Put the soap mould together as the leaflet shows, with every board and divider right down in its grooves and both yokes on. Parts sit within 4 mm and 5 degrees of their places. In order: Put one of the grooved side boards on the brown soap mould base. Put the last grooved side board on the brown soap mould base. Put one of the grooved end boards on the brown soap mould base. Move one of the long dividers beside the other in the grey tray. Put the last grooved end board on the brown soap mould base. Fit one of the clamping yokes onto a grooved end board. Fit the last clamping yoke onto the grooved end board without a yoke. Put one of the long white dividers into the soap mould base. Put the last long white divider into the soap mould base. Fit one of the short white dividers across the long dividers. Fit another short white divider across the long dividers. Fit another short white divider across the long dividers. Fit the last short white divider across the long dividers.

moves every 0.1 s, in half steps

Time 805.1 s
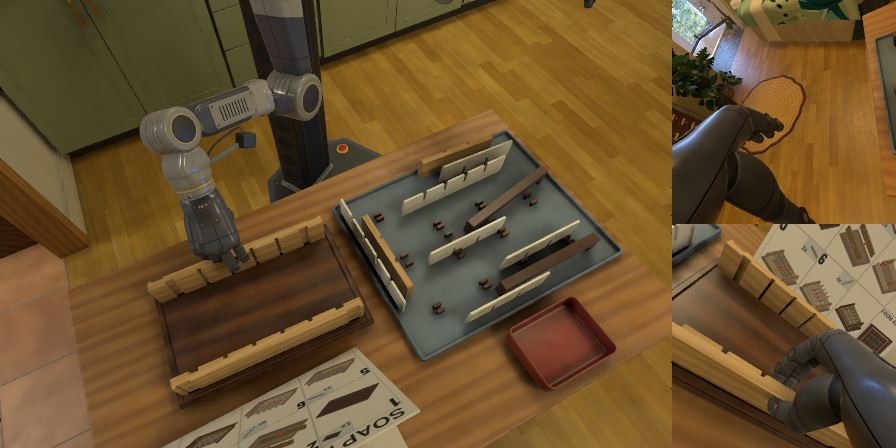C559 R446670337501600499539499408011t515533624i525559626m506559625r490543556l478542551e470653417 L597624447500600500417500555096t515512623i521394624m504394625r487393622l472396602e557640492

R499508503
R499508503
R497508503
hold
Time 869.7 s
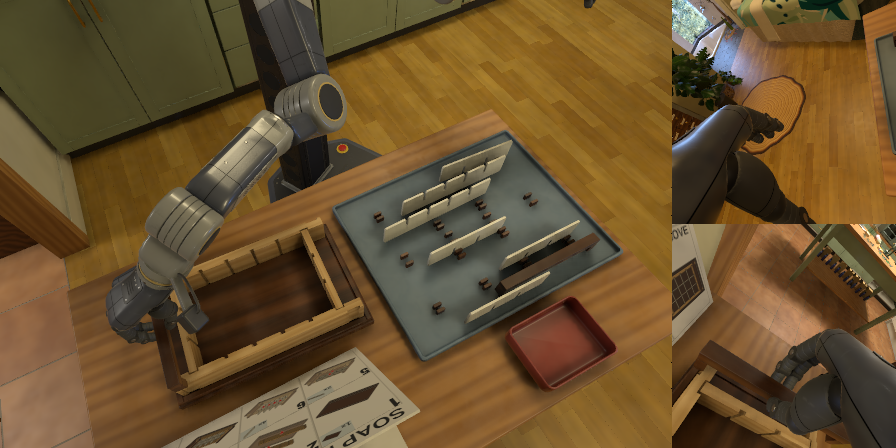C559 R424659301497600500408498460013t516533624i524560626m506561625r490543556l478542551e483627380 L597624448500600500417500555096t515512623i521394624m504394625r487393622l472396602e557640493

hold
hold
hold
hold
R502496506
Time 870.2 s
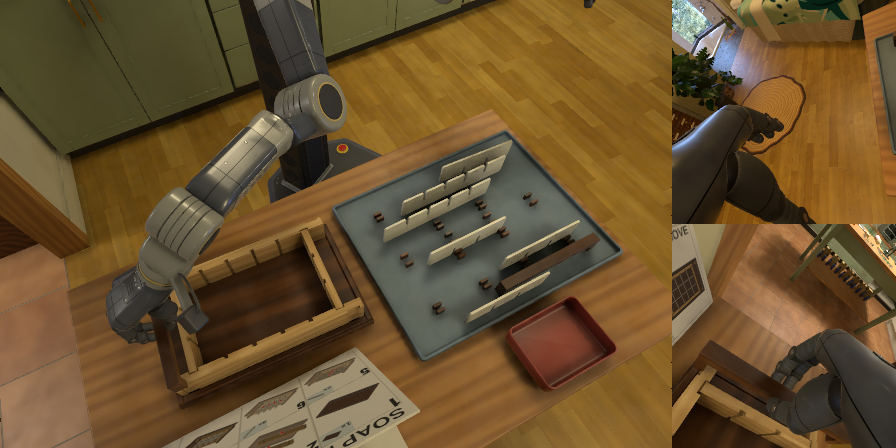C559 R424659301497600500408498460013t516533624i524560626m506561625r490543556l478542551e483627380 L597624447500600500417500555096t515512623i521394624m504394625r487393622l472396602e557640492

hold
hold
Rt502519494m499492497
hold
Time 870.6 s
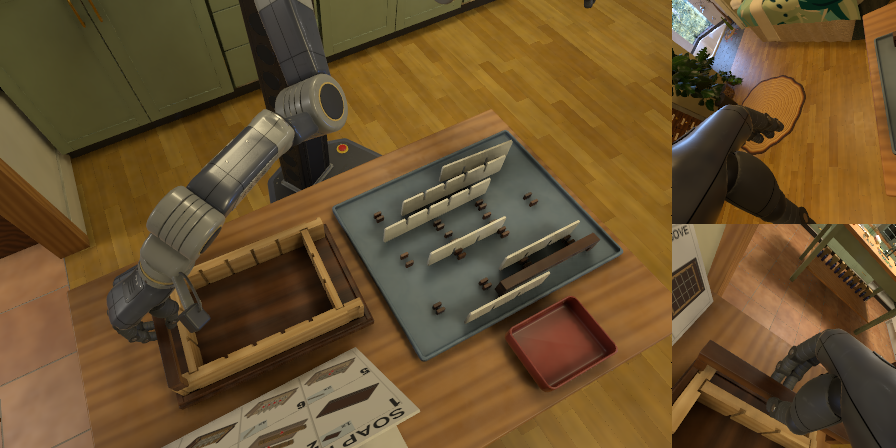C559 R424659301497600500408498460013t516533624i524560626m506561625r490543556l478542551e483627381 L597624447500600500417500555096t515512623i521394624m504394625r487393622l472396602e557640492

R499498503
R497502503497500499500
R494506502497500497500
R494508502496500495500
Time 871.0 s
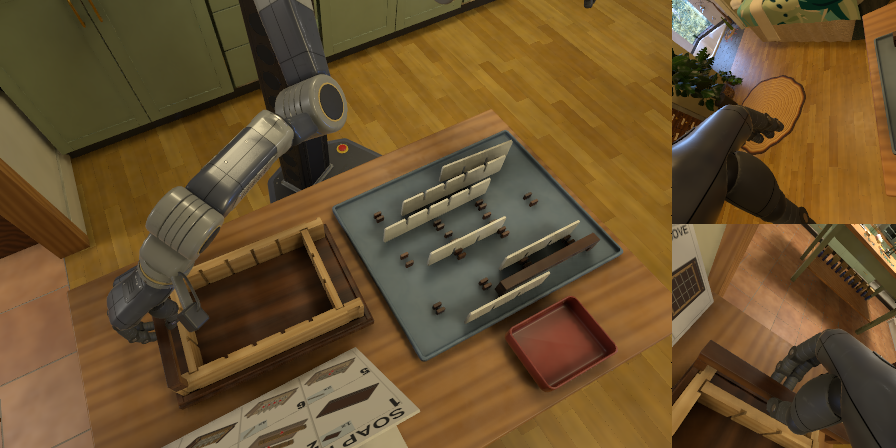C559 R424660301498600499408498460013t516532624i524560625m505560625r490543556l478542551e483627381 L597624447500600500417500555096t515512623i521394624m504394625r487393622l472396602e557640492

R499510503
R499510503
R501508502
R499506503
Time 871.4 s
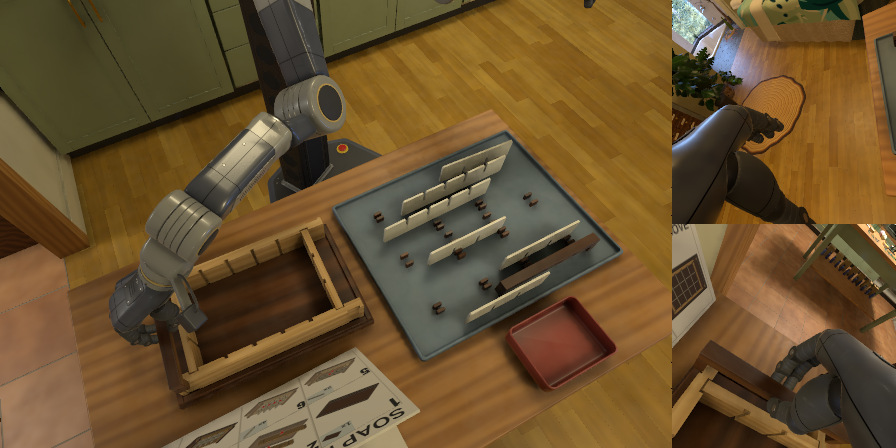C559 R424662301500600498408499460013t516532624i524560625m505560625r490543556l478542551e482628382 L597624447500600500417500555096t515512623i521394624m504394625r487393622l472396602e557640492

R500508504
R500510504t501519493
R501510502
R499508503
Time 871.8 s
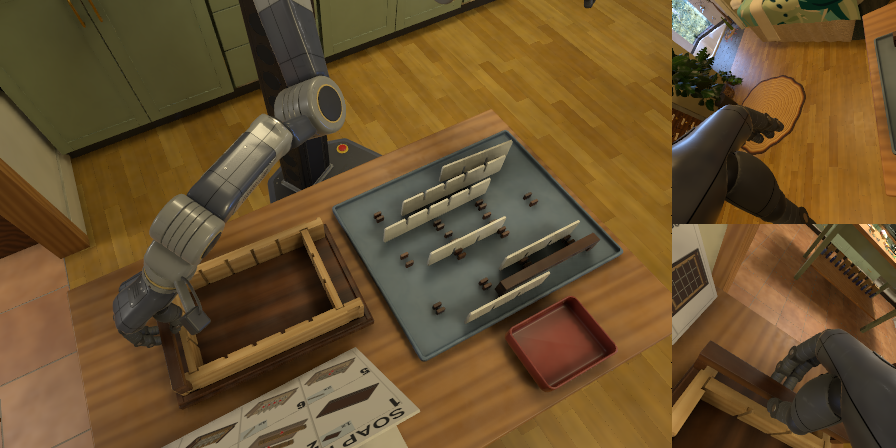C559 R424665301500600498408499460013t515533624i524560625m505561625r490543556l478542551e482629382 L597624447500600500417500555096t515512623i521394624m504394625r487393622l472396602e557640492

R500508504
R500508504
R499508503
R499508503
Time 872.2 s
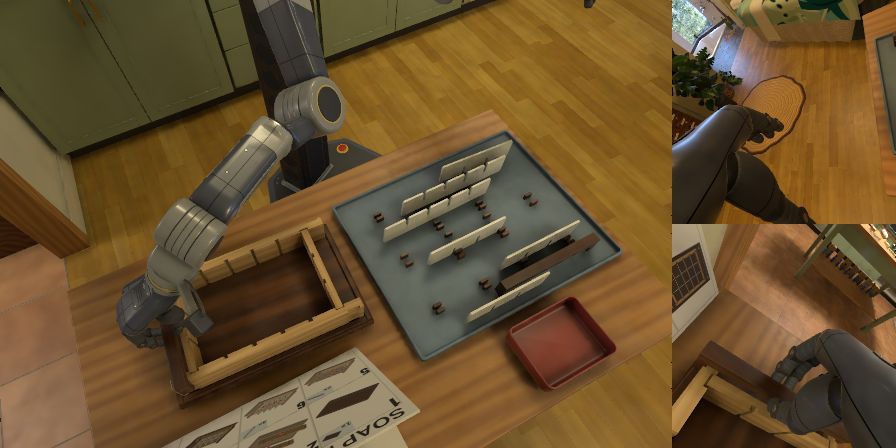C559 R424667301500600498408499460013t515532624i524560625m505560625r490543556l478542551e482630383 L597624447500600500417500555096t515512623i521394624m504394625r487393622l472396602e557640492

R500506504
hold
R499506503
R499498503
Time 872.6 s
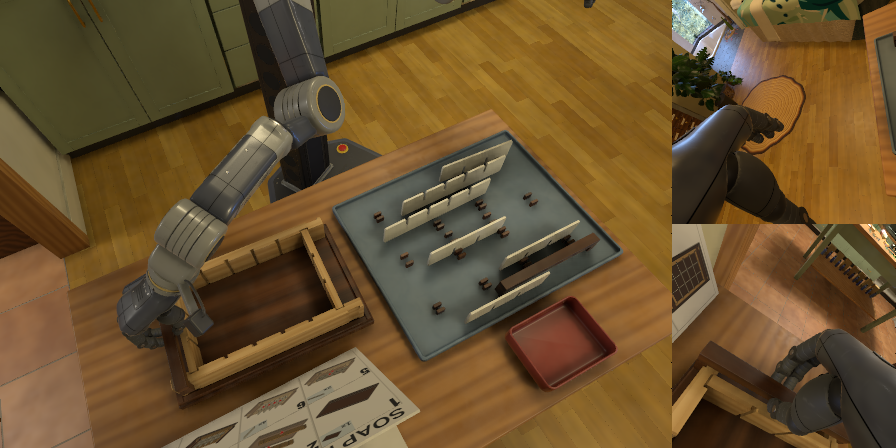C559 R424667301500600497408499460013t515532624i524560625m505560625r490543556l478542551e482630383 L597624448500600500417500555096t515512623i521394624m504394625r487393622l472396602e557640492

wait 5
Rt501510497i499495498m500496498
Rt500501500i500499500m500499500
Rt500499500i500501500m500501500
Rt500497500i500503500m500503500
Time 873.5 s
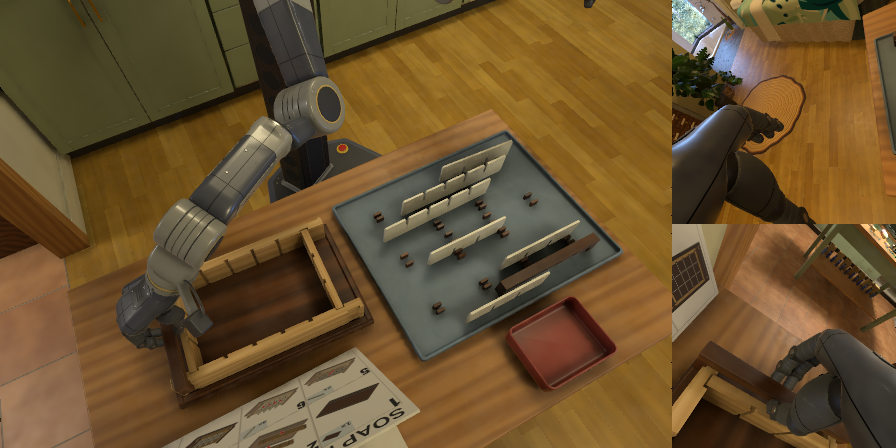C559 R424667301500600498408499460016t515530625i524561626m505562625r490543556l478542551e482630383 L597624447500600500417500555096t515512623i521394624m504394625r487393622l472396602e557640492

Rt500497500i500504500m500504500
Rt500495500i500506500m500506500r500499502l500499501
Rt500497500r500500504l501497503
Rr500499504l500499504
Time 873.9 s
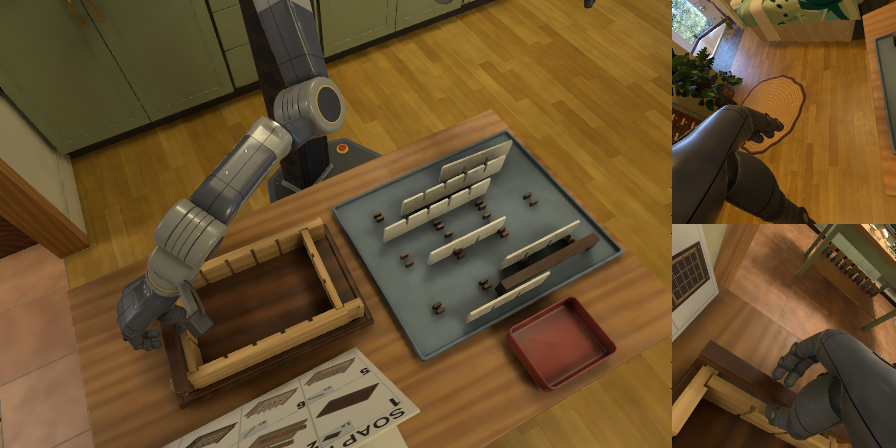C559 R424667301500600498408499460026t515526624i524567625m505568625r490542559l478540553e482630383 L597624447500600500417500555096t515512623i521394624m504394625r487393622l472396602e557640492

Rm501501500r500498506l501499503
R499498503r500498505l501500505
Rr500499504
Rl500500504
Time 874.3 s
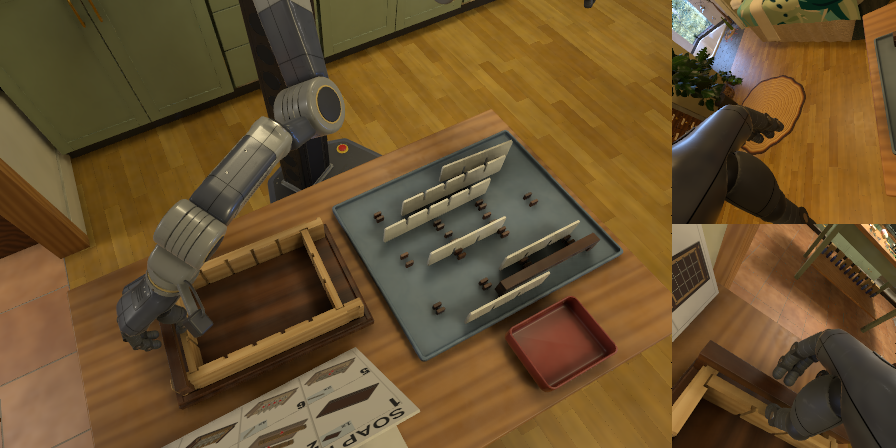C559 R424667301500600498408499460027t515526624i524568626m506568625r490540565l479539558e482630383 L597624447500600500417500555096t515512623i521394624m504394625r487393622l472396602e557640492

Rr500500502
hold
hold
R499474503
R504450505500498500500
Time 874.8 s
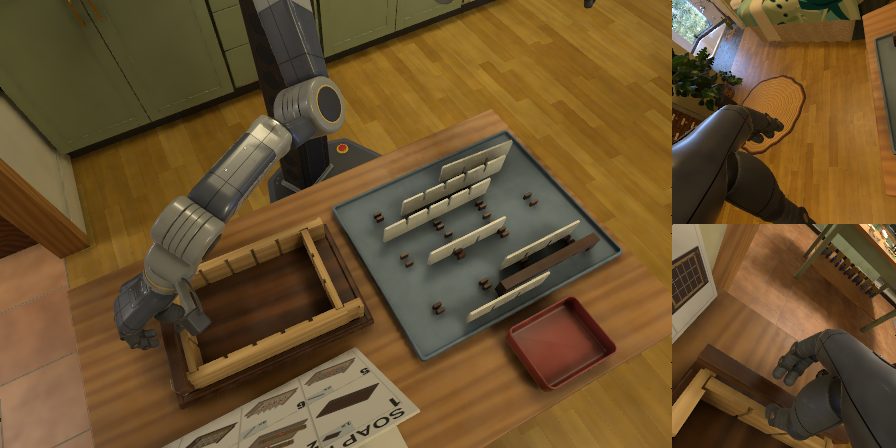C559 R424664301500600498408499460027t515526624i524568626m506568625r490540566l478539560e482629382 L597624447500600500417500555096t515512623i521394624m504394625r487393622l472396602e557640492

R532444510500490500500
R563452517500484500500
R584470523498480501500
R593486530499478503500
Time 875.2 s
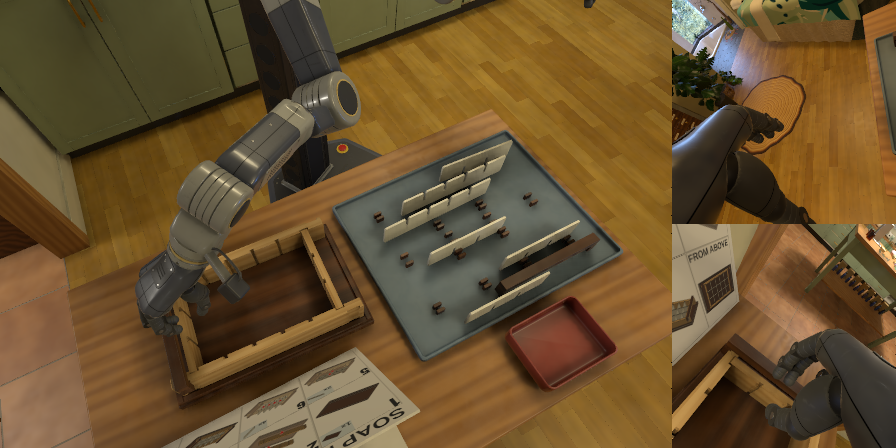C559 R438656304499600497414498448027t515526624i524568626m506568625r490540566l478539560e489631386 L597624448500600500417500555096t515512623i521394624m504394625r487393622l472396602e557640492

R599494530501476502500
R603496528500474500500
R604498530500472500500
R605498532500472500500
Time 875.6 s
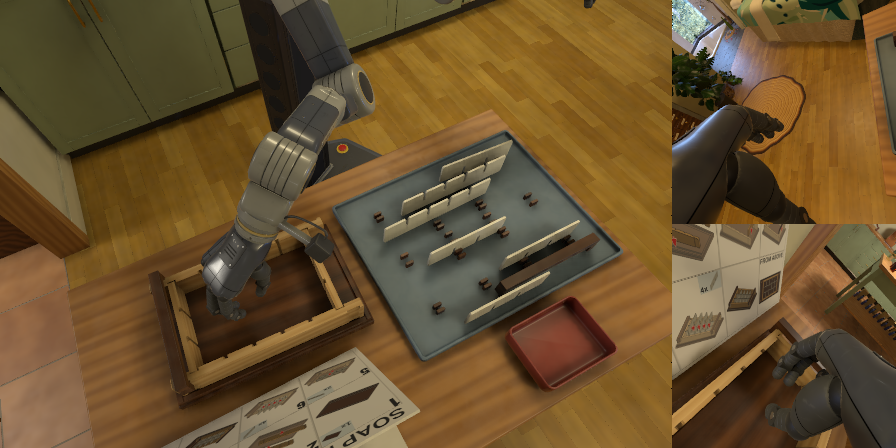C559 R461655310499600496427496432027t515526624i524568626m506568625r490540566l478539560e496637398 L597624447500600500417500555096t515512623i521394624m504394625r487393622l472396602e557640492

R603498533500472500500
R603498533500470500500
R602496531500470500500
R598496532500470500500
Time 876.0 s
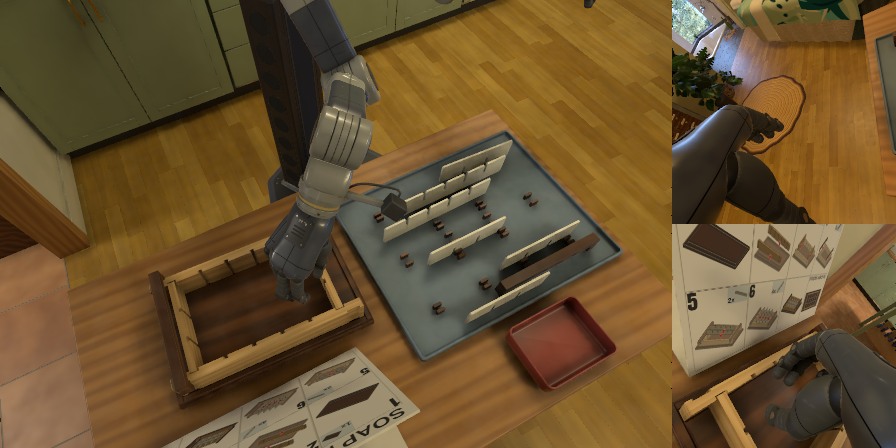C559 R484655317499600496444496417027t515526624i524568626m506568625r490540566l478539560e499642409 L597624448500600500417500555096t515512623i521394624m504394625r487393622l472396602e557640492

R597498531500468500500
R597500531500468500500
R599502530500468500500
R600500527498468501500
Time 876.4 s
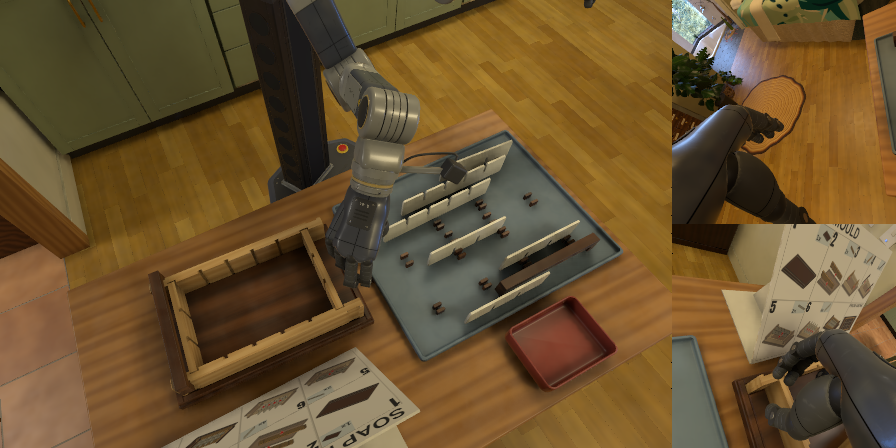C559 R506655323499600495466495406027t515526624i524568626m506568625r490540566l478539560e500644416 L597624448500600500417500555096t515512623i521394624m504394625r487393622l472396602e557640492

R600500527498468501500e516498522
R601500529500468500500
R599498530500468500500
R597496529497470499500
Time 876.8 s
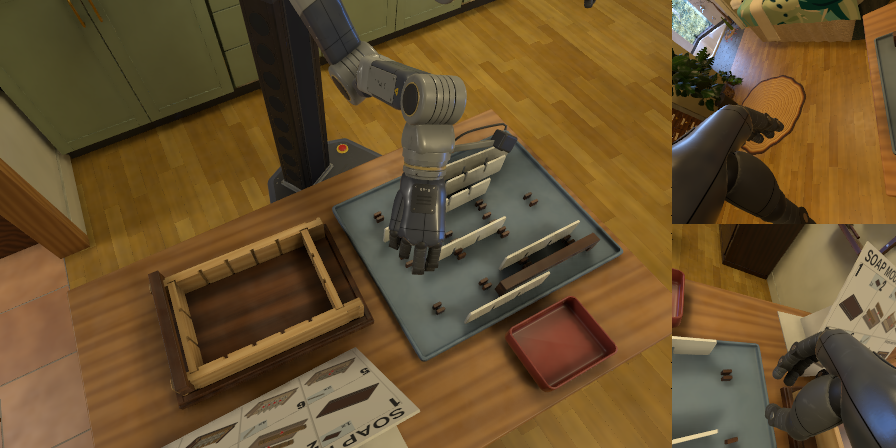C559 R529655329500600494489494401027t515526624i524568626m506568625r490540566l478539560e503644420 L597624448500600500417500555096t515512623i521394624m504394625r487393622l472396602e557640492

R599494530497470499500
R601494533498470501500
R600498532500470500500
R601500529499470498500
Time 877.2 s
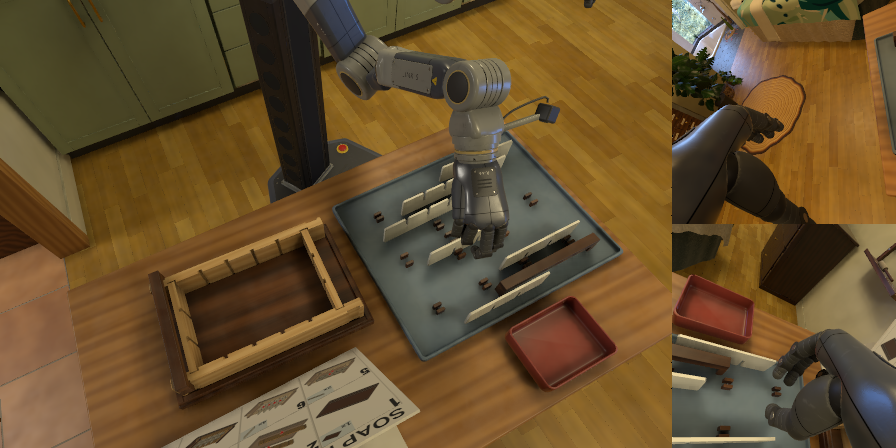C559 R551655335501600493512493401027t515526624i524568626m506568625r490540566l478539560e506642422 L597624448500600500417500555096t515512623i521394624m504394625r487393622l472396602e557640492

R601498529497472499500
R601500529497474499500
R599506528499474498500
R593518526499476498500
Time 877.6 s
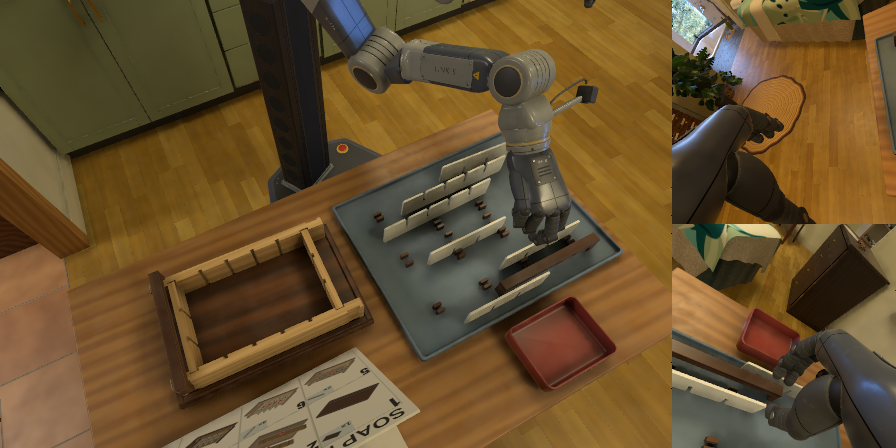C559 R574656341502600492532492406027t515526624i524568626m506568625r490540566l478539560e512638421 L597624448500600500417500555096t515512623i521394624m504394625r487393622l472396602e557640492

R576540520499478498500
R556560515499480498500
R530558509499486498500
R508544503497492499500
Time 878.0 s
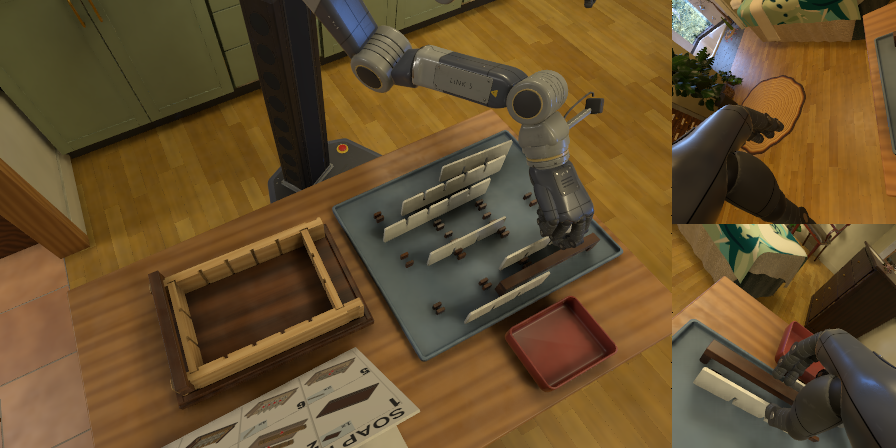C559 R585668344503600492544492411027t515526624i524568626m506568625r490540566l478539560e513637421 L598624448500600500417500555096t515512623i521394624m504394625r487393622l472396602e557640492

R498524501
hold
R496500502
hold
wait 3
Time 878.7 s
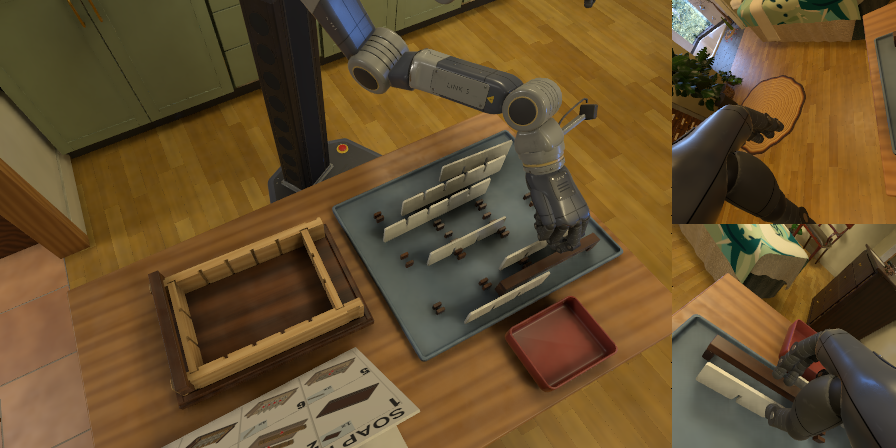C559 R585670344504600492544491411027t515526624i524568626m506568625r490540566l478539560e512638421 L597624448500600500417500555096t515512623i521394624m504394625r487393622l472396602e557640492

R496498500
hold
hold
hold
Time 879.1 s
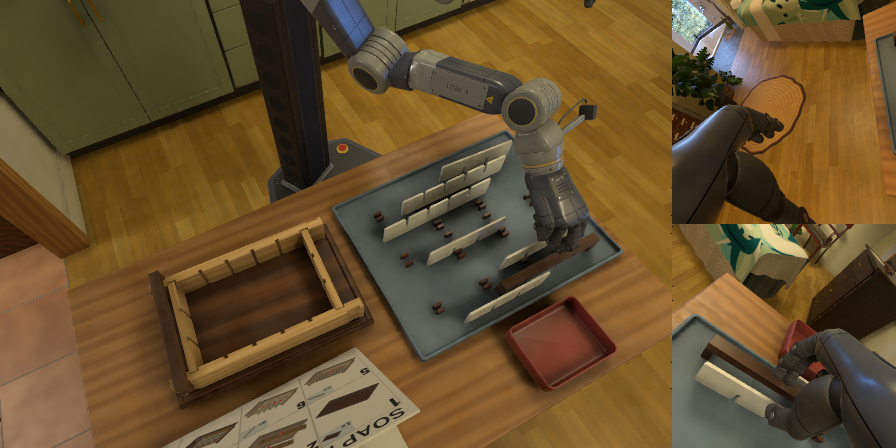C559 R584670343504600492544491411027t515526624i524568626m506568625r490540566l478539560e512638421 L597624448500600500417500555096t515512623i521394624m504394625r487393622l472396602e557640492

R497510503502500499500t500505500i500495500m500495500
R498522505
R498526505t500505500i500494500m500495500
R499524503500498500500t500504500i500496500m500495500
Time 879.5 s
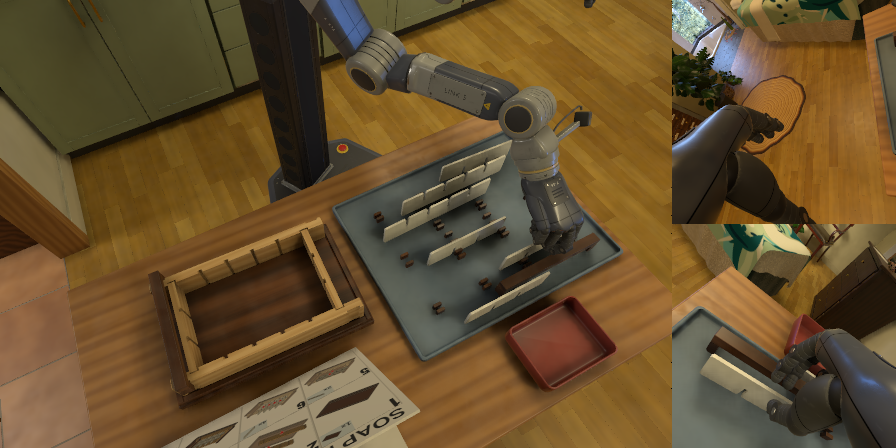C559 R584675344504600493545492411016t515531624i524562626m506563625r490540566l478539560e511639421 L597624448500600500417500555096t515512623i521394624m504394625r487393622l472396602e557640492

R498518501t500505499i499497499m500498499r500500499
R496512502500500500500t500502500i500498500m500498500r501500500
R496506502t501505498i500496499m500498499r500500499l501500499
Rt500499500i501500500m500499500r500500501l501500500
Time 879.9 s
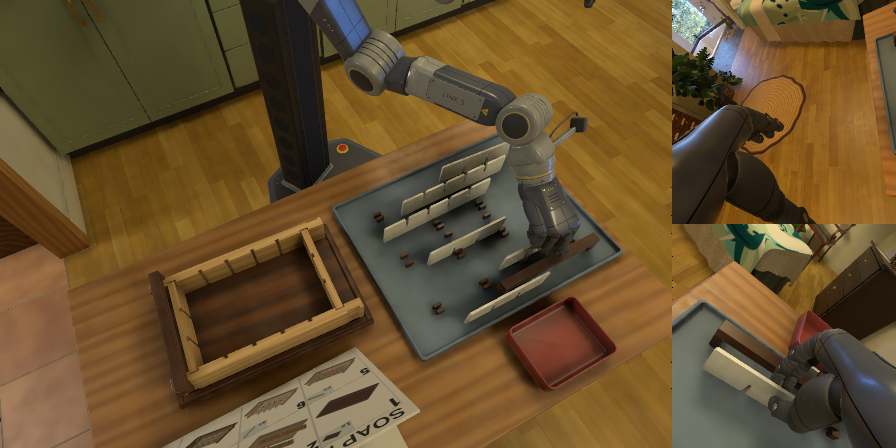C559 R584677344504600493545492411008t515536623i524558625m506560624r490540566l479539559e510639421 L597624448500600500417500555096t515512623i521394624m504394625r487393622l472396602e557640492

Ri500501500r499500500
Rm500501501
Rt500502501i500497501m500497501
Rt500504500i500496500
Ri500494500m500495500r501500500
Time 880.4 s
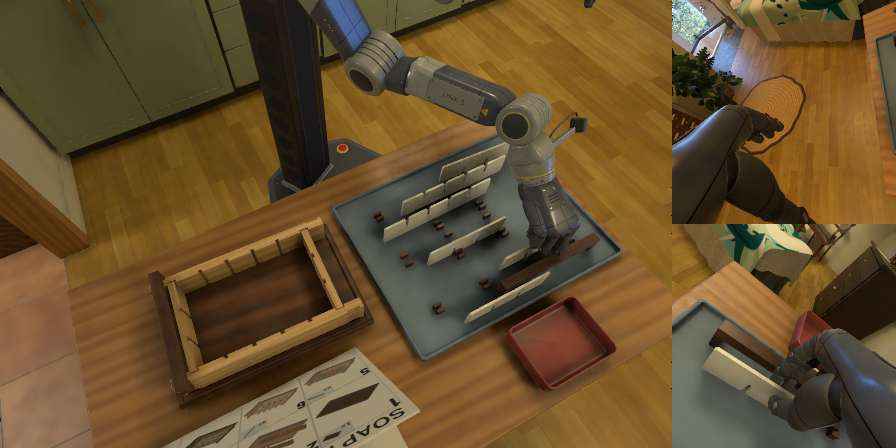C559 R584677344504600493545492411005t515536624i524556626m506557626r489540566l479539560e510639421 L597624448500600500417500555096t515512623i521394624m504394625r487393622l472396602e557640492

Rt500505500i500494500m500494500
Ri500495500m500495500
Rt500502499i499497499m500499499
Rt501510496i498495497m499496497r500500498l500500498
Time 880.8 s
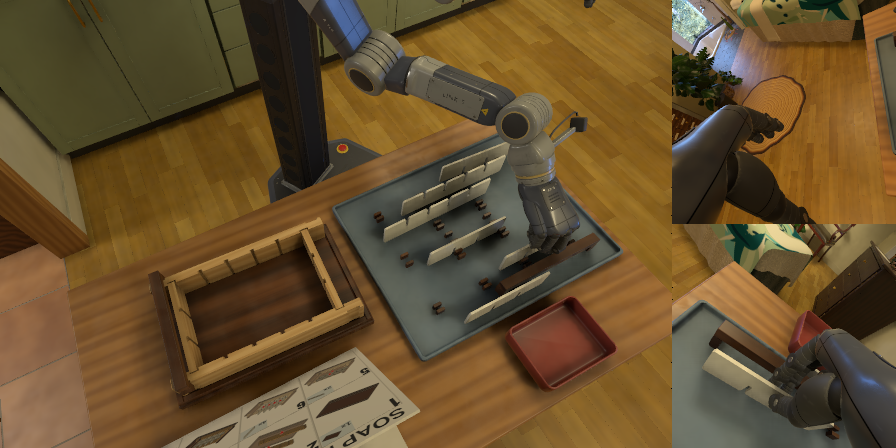C559 R584677344504600493545492411001t515537625i524553626m507554626r490540566l479539560e510639421 L597624448500600500417500555096t515512623i521394624m504394625r487393622l472396602e557640492

Rt502517493i498492496m499493496r500500497
Rt502519492i498492496m499492495l500500497
Ri498491496m499491495r500500497
Rr500500497l501501498
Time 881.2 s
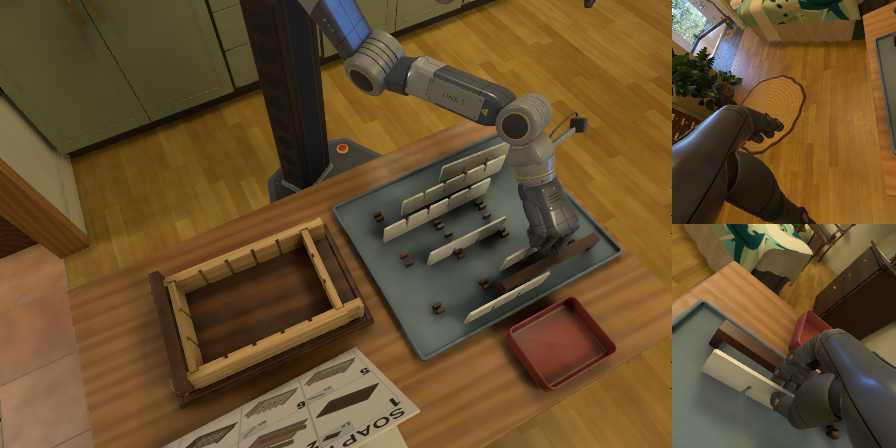C559 R584677344504600493545492411000t515539623i524553625m506553625r491540562l479539556e510639421 L597624448500600500417500555096t515512623i521394624m504394625r487393622l472396602e557640492

Rl501501498
Rm500491496r500500497l500501498
hold
R499494503r499500497l500500498
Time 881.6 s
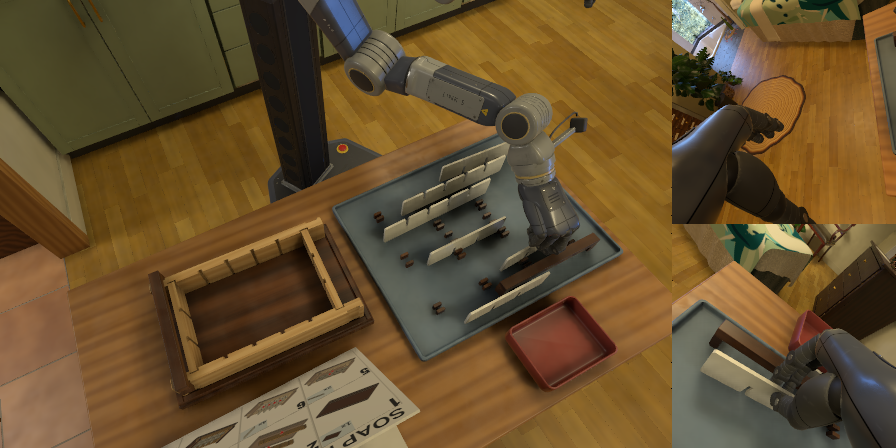C559 R584677344504600493545492411000t515539623i524553625m506554625r491540559l479541554e510639421 L597624448500600500417500555096t515512623i521394624m504394625r487393622l472396602e557640492

R497490508
R494490516r500501498l500501498
R491496519
R489500520
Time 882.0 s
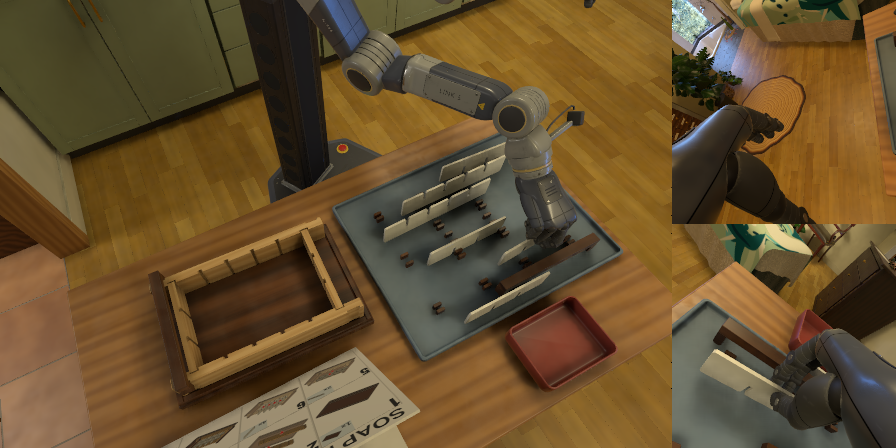C559 R583676347504600493545492411000t515539623i524553625m506554625r490541557l478542552e509640423 L597624448500600500417500555096t515512623i521394624m504394625r487393622l472396602e557640492

R491502519r499501499l500500499
R493504514
R496504506
Rt503518493i497490496r500502499
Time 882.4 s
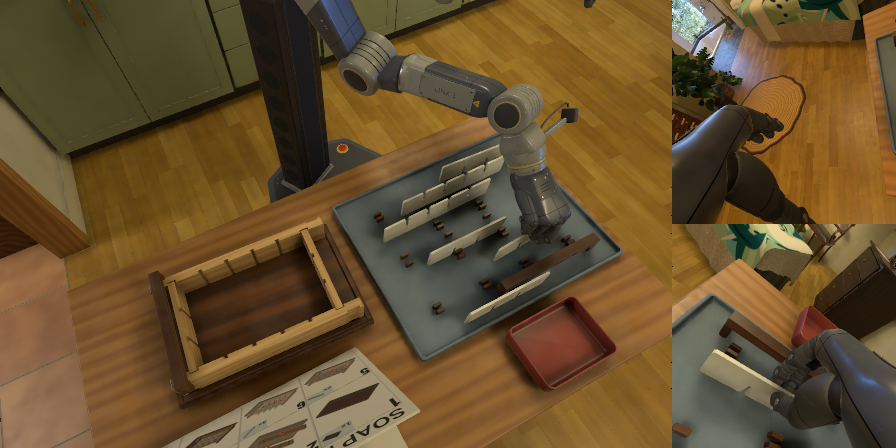C559 R582677349504600493545492411000t515539623i524553625m506554625r490542556l478541551e507642425 L597624448500600500417500555096t515512623i521394624m504394625r487393622l472396602e557640492

hold
hold
Rt502514495i498493497m499493496
Rt501505499i499498499m500498499
